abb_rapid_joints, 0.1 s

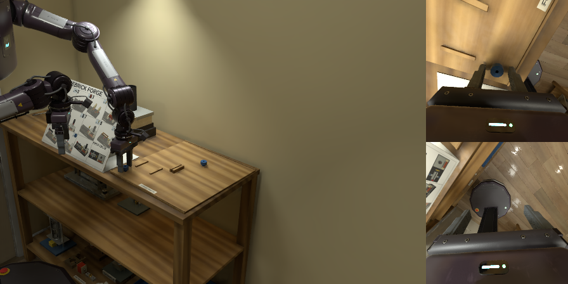R joints -22 9 -24 133 -6 -109 31, 288 -108 187, 0 0 -100, 0 -100 0, 110. L joints 74 -3 -126 56 -52 4 119, 485 4 29, 0 0 -100, -59 -81 0, 47. Torso joints 930. Base. Camera 488 -1410 776, 21 89 -41, 98 -21 6
T_ROB_R: MoveAbsJ [-22.2,8.5,-24.3,132.8,-5.6,-109.1,30.9], vmax, fine, tool0;
T_ROB_R: g_MoveTo 110.0;
T_ROB_L: MoveAbsJ [73.8,-2.9,-125.7,55.9,-52.3,4.4,119.3], vmax, fine, tool0;
T_ROB_L: g_MoveTo 46.9;
Set_torso [930.4];
Set_base [0.0,0.0,0.0];

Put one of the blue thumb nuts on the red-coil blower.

T_ROB_L: MoveAbsJ [73.8,-3.0,-125.7,55.8,-52.3,4.5,119.2], vmax, fine, tool0;
T_ROB_L: g_MoveTo 6.9;
Set_base [0.0,-0.1,0.0];
